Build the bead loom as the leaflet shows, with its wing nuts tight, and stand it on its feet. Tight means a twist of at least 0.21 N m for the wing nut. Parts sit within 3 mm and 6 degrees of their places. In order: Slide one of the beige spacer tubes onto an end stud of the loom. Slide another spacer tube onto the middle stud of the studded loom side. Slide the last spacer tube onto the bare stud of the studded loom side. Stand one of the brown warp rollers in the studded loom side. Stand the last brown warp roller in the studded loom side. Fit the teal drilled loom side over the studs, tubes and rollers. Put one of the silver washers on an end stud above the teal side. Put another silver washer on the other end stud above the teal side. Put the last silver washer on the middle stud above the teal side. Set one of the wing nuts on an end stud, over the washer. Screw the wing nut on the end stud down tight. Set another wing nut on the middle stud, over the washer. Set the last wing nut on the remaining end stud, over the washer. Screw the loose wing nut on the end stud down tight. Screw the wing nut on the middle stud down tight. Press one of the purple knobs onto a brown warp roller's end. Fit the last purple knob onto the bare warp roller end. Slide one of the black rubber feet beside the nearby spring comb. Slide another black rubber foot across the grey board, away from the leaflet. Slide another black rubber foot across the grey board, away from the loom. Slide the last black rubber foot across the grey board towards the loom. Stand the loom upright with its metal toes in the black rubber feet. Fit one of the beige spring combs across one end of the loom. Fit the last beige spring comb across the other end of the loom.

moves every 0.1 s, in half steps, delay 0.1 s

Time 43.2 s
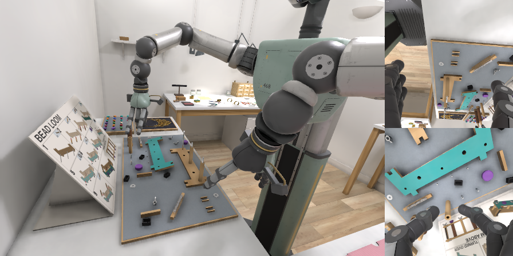C522 R450571438500600500491500400028t500476645i523602629m500522647r477598633e488473497 L534569350487591538405499469126t500576645i523426647m500426647r477426647e609488289

R457532509500504502500
R464536506500502502500
R473536506r500504496
R479526507
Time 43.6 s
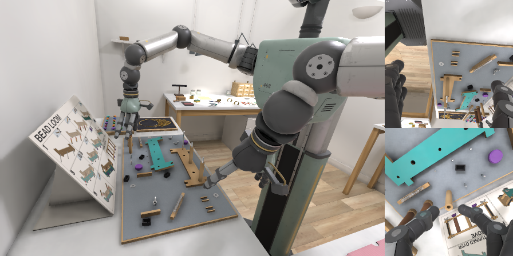C522 R440580440500600501488501401028t500476645i523602629m500522647r477597634e486478491 L534569350487591538405499469126t500576645i523426647m500426647r477426647e609488289

R489514505
hold
Rr500504497
hold
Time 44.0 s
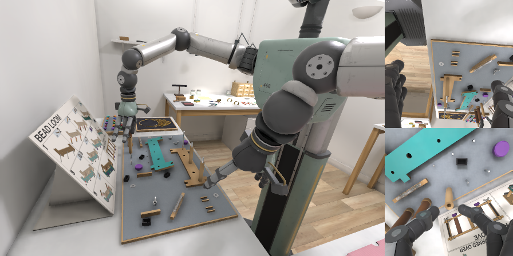C522 R439582441500600501488501401028t500476645i523602629m500522647r477597634e486479490 L534569350487591538405499469126t500576645i523426647m500426647r477426647e609488289

hold
Rr500504496
R500500502
R500502502r500504497
R502508502r500503498
